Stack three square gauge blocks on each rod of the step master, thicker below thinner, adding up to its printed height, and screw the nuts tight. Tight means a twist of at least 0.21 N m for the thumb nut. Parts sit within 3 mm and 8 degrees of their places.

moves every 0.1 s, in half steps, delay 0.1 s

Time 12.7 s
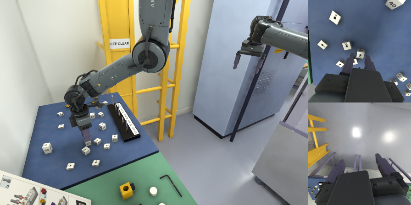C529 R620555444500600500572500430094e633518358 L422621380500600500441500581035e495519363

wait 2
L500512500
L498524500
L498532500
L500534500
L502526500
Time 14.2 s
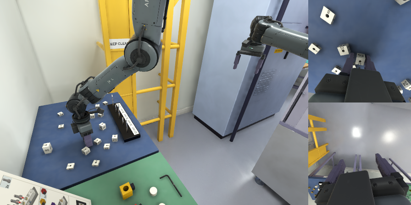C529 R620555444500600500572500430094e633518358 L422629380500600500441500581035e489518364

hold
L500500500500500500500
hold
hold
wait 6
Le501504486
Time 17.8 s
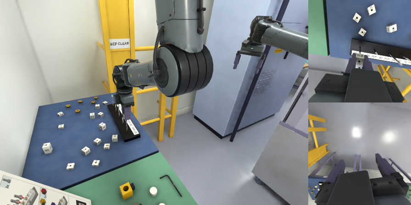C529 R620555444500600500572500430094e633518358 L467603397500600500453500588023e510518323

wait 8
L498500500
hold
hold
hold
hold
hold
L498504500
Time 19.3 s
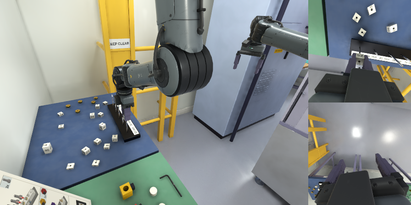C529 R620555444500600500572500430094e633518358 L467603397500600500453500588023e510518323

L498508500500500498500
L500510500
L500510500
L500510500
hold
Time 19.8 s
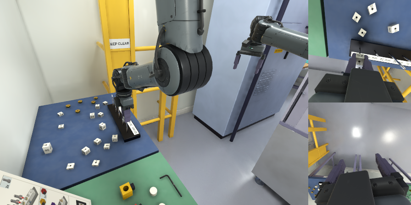C529 R620555444500600500572500430094e633518358 L466606397501600500453501588023e510519325

L500500500
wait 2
L500510500
L500524500
L500538500
L500548500
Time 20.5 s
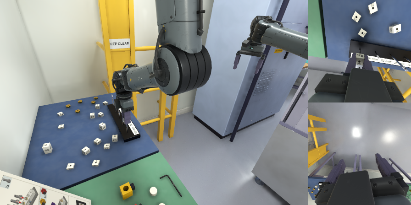C529 R620555444500600500572500430094e633518358 L466610397501600500453501588023e510519327

L500550500
L500544500
L500534500
L500526500
L500518500
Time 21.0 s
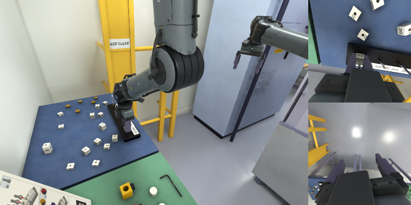C529 R620555444500600500572500430094e633518358 L466622397500600500453501588023e508520332

L500512500
hold
hold
L500500500
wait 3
L500500500500500500517
hold
hold
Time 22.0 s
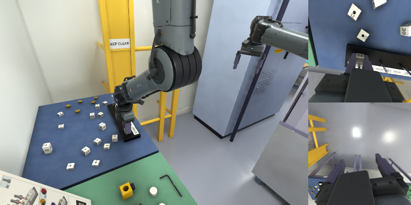C529 R620555444500600500572500430094e633518358 L466624397501600500453500588023e508520333

hold
hold
hold
hold
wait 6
L500492500
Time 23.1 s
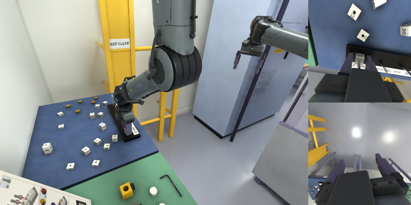C529 R620555444500600500572500430094e633518358 L466624397501600500453500588040e508520333

L500480500
L500456500500502500500
L498434500500504500500
L487424507500504500500
L472422515500504500500
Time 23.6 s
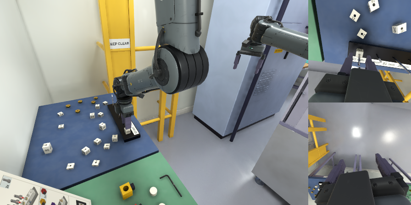C529 R620555444500600500572500430094e633518358 L465610397500600500455500589040e510519327

L453428529500506500500
L437438542
L426448551500504500500
L422456551500506500500
L422462551500506500500
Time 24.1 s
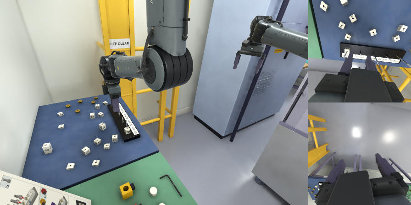C529 R620555444500600500572500430094e633518358 L448594409500600500460500592040e501521337

L418464552500504500500
L418464552500504500500
L419464554500504500500
L420466552500506500500
L422466551500506500500
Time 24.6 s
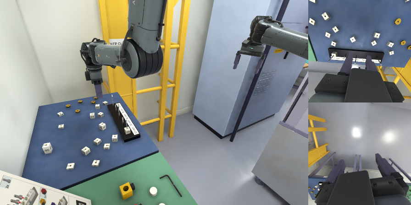C529 R620555444500600500572500430094e633518358 L425584423501600500464500593040e485519356

L429472546500504500500
L439480542500504502500
L451492532500504502500
L462502523500506500500
L478508514
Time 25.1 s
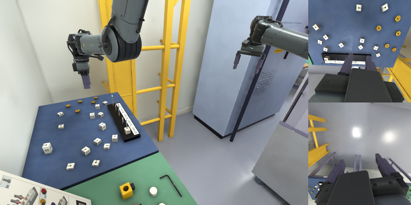C529 R620555444500600500572500430094e633518358 L410580434501600500469500595040e471513369

L491512506
hold
L500504500
hold
hold
hold
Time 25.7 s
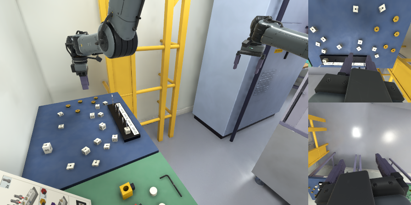C529 R620555444500600500572500430094e633518358 L408581434500600500469500595040e470512370

hold
hold
L502500502
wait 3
R500502500
R500510500e500510500 L500508500e497510496
R500522500e500522500 L500522500e497524496
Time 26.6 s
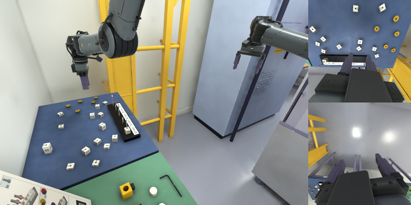C529 R620556444500600500572500430094e633519358 L409582435500600500469500595040e470513369

R500534500e500534500 L500536498e500536498
R500542500e498540498 L500544500e500540500
R500552500e495542497 L498552500e500540502
R500550500e498542498 L498548500e500540502
R500542500e500540500 L500542500e500542500
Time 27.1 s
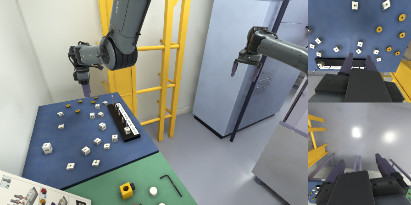C529 R620569444500600500572500430094e632530358 L409595434500600500469500595040e470524370

R500540500e500540500 L500540500e500542498
R500540500e500540500 L500540500e500542498
R500540500e500540500 L500540500e502542500
R500538500e502540500 L500538500e502542500
R500540500e500540500 L500540500e500542500
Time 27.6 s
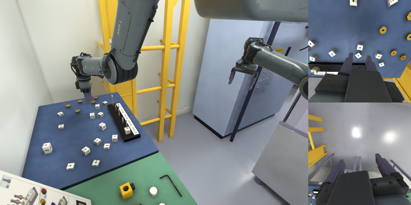C529 R620580444500600500572500430094e632541358 L409606435500600500469500595040e470535370

R500542500e500540500 L500542500e500540500
R500540500e500540500 L500540500e500540500
R500538500e502540500 L500538500e500540498
R500538500e502540500 L500538500e502542498
R500532498e504540501 L500532500e502542498
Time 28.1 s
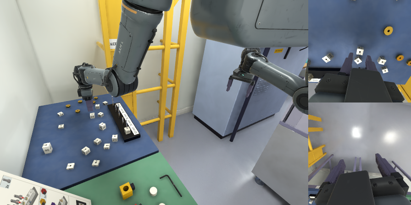C529 R620591444500600500572500430094e632552358 L409617434500600500469500595040e470546369

R500520500e507532503 L500520500e502534498
L500508500
hold
R500502500
hold
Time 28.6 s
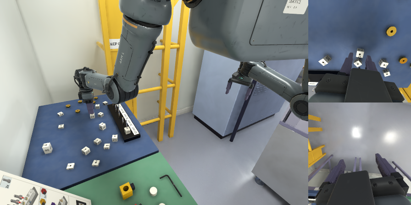C529 R620594444500600500572500430094e633556359 L409620435500600500469500595040e470551369

hold
L500512500
L500526502
L500532502
L500534500500498502500
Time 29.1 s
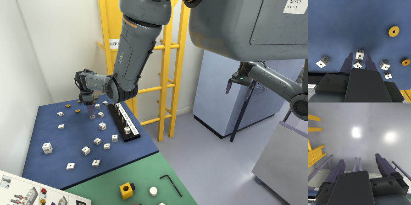C529 R620594444500600500572500430094e633556358 L409625435501600500469500595040e469550370

L500526498
L500516500
hold
L500502500
hold
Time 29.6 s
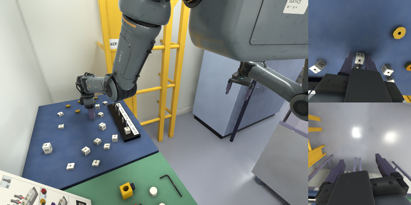C529 R620594444500600500572500430094e633556358 L409629435500600500468500595040e468550371

hold
hold
L500500502500500500460
hold
L500500500
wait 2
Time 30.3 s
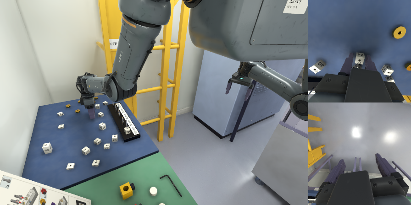C529 R620594444500600500572500430094e633556358 L409629435500600500468500595025e468550371

hold
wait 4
L500498500
L500488500
L504476497
L522462486500498500500
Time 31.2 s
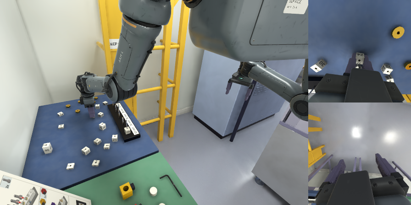C529 R620594444500600500572500430094e633556358 L409626435500600500468500595023e469550370

L542452472500496498500
L560454460500494498500
L568458453500494500500
L576464449498496500500
L580466448498494498500
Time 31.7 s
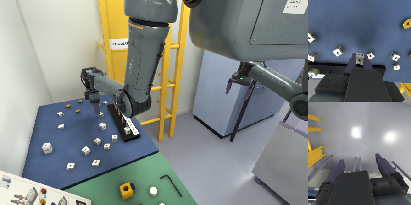C529 R620594444500600500572500430094e633556358 L425613424499600501464499593023e485558355

L578468449500494498500
L578468449500496498500
L579470446500494500500
L580470448500494500500
L576472449498496498500
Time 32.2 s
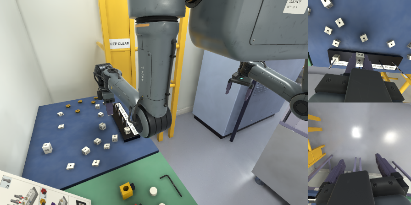C529 R620594444500600500572500430094e633556358 L447604409499600501459499591023e499560335

L572474452498496498500
L565480457500494498500
L556486463e531486447
L545496471500496500500e522488457
L533506480500494500500
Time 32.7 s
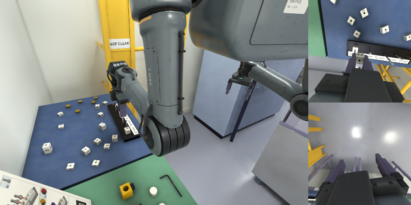C529 R620594444500600500572500430094e633556358 L464600398500600500455499589023e506556318

L516512489
L506512497
L500508500
L500502500
hold
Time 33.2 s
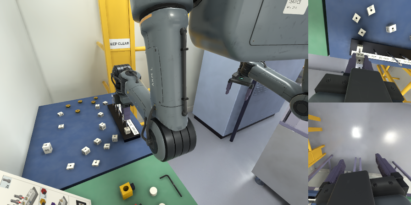C529 R620594444500600500572500430094e633557358 L466602396500600501454500589023e507556316

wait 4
L500500500
L500504502
L500506502
L500508502
L500510500
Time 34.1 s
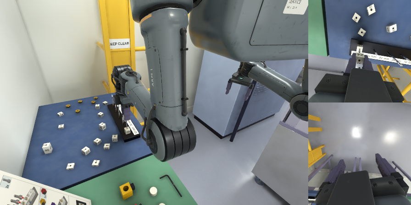C529 R620594444500600500572500430094e633557358 L466603397500600500454500589023e507556316

L500512500
L500508500
hold
hold
L500512500
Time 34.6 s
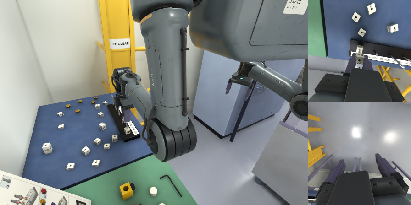C529 R620594444500600500572500430094e633557358 L466605397500600501454500589023e507556316

L500524500
L500534500
L500538500
L500534500
L500528500
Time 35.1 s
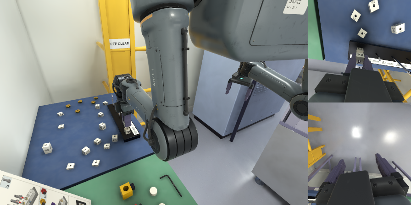C529 R620594444500600500572500430094e633557358 L467614397500600500454500589023e508556316

L500518500
L500510500
L500504500
L500502500
hold
hold
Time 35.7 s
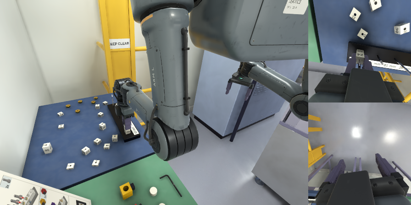C529 R620594444500600500572500430094e633557358 L467617397500600500454500589023e508556317

L500500500
hold
hold
hold
L500500500500500500517
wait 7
L500496500
L500484500
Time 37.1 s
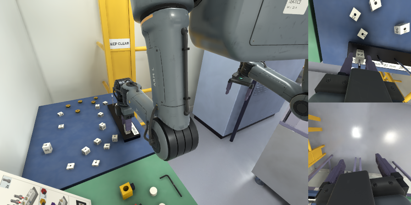C529 R620594444500600500572500430094e633557358 L467617397500600500454500589040e509556317

L496472499500496500500
L485466495500486500500
L465470486498476500500
L438488475500470500500
L418506466500470500500
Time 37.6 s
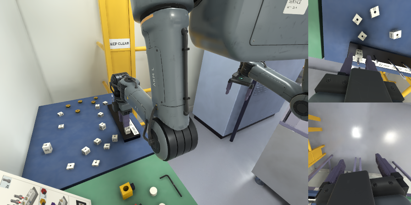C529 R620594444500600500572500430094e633557358 L461610395500600500442500582040e509556318

L412518464500470500500
L412524466500468500500
L423528470498468500500
L436530475498468500500
L454532480500468502500
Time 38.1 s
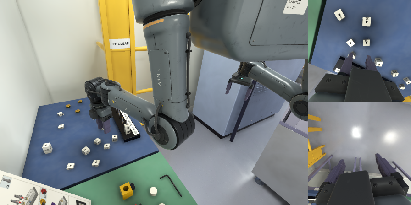C529 R620594444500600500572500430094e633557358 L438615385501600500420501561040e508559330

L471528487500474502500
L487522494498486500500
L493514497
L500506500
hold
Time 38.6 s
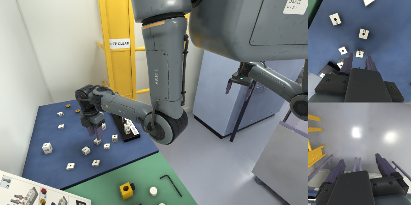C529 R620594444500600500572500430094e633557358 L432621383500600500412501547040e506559333

hold
hold
hold
L500514500
L498526500
L500534500
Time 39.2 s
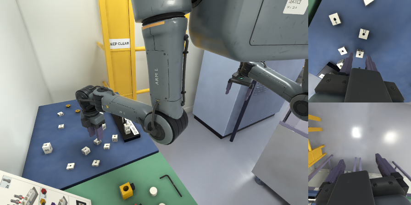C529 R620594444500600500572500430094e633557358 L433624383500600500412501547040e507559334

L500534502
L502526500
L500516500
L500508500
hold
